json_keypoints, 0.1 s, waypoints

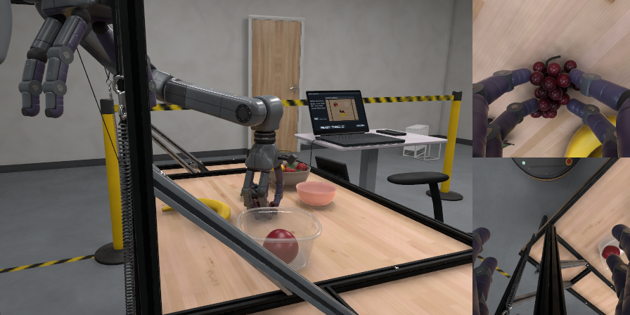R 452 31 348, 0 0 -100, 0 100 0, 151, tips 22 -87 176, 22 87 176, -22 87 176, -22 -87 176. L 513 530 34, 0 0 -100, -8 -100 0, 46, tips 23 31 176, 22 -34 176, -22 -25 175, -22 32 176. Camera 858 -335 374, -44 87 -22, 90 44 -1
{"right": {"points": [451.7, 30.8, 468.3, 451.7, -55.0, 348.3, 451.6, 116.3, 348.2], "thumb": [22.1, -87.4, 176.0], "index": [22.1, 87.2, 176.1], "middle": [-22.1, 87.2, 176.1], "ring": [-22.1, -87.2, 176.1]}, "left": {"points": [513.9, 530.0, 153.8, 510.7, 497.7, 33.7, 516.2, 563.2, 33.9], "thumb": [22.5, 30.7, 175.6], "index": [22.1, -34.3, 175.5], "middle": [-22.1, -25.2, 175.3], "ring": [-22.1, 31.7, 175.5]}}

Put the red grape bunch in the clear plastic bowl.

{"right": {"points": [451.5, 30.5, 468.4, 451.5, -55.2, 348.4, 451.4, 116.1, 348.4]}, "left": {"points": [515.5, 531.1, 157.8, 512.9, 506.1, 37.7, 517.2, 556.9, 37.9], "thumb": [22.4, 22.8, 173.7], "index": [22.1, -22.5, 173.1], "middle": [-22.1, -14.3, 172.0], "ring": [-22.1, 19.9, 172.8]}}
